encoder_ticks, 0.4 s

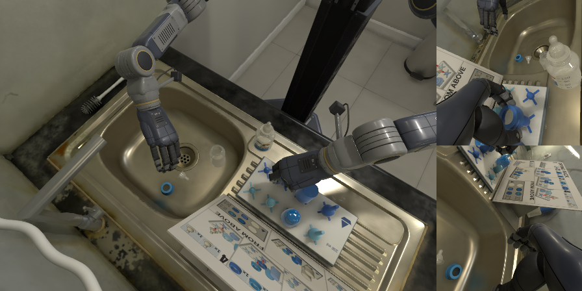R joints 23 65 -57 54 79 -60 -78, 682 -95 244, 44 0 -90, 10 99 5, 76, tips 15 1 125, 21 92 126, 4 92 126, -13 93 122, -27 93 108. L joints 61 82 -98 97 84 -48 -7, 506 197 232, -1 3 -100, -73 68 3, 37, tips 15 -19 124, 24 -70 126, 6 -71 126, -10 -43 55, -22 -42 51. Torso joints 635. Base. Camera 748 197 835, -28 -30 -91, -66 75 -4
2308,2784,1395,2661,2948,1360,1165,76,15,1,125,21,92,126,4,92,126,-13,93,122,-27,93,108,2737,2976,937,3157,3001,1500,1971,37,15,-19,124,24,-70,126,6,-71,126,-10,-43,55,-22,-42,51,635,0,0,2048

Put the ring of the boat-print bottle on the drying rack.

2305,2778,1387,2661,2923,1391,1109,77,15,1,125,21,92,126,4,93,126,-13,94,122,-27,95,107,2733,2967,926,3153,2984,1506,1975,21,15,-32,122,24,-64,125,6,-64,124,-10,-43,55,-21,-41,51,635,0,0,2048
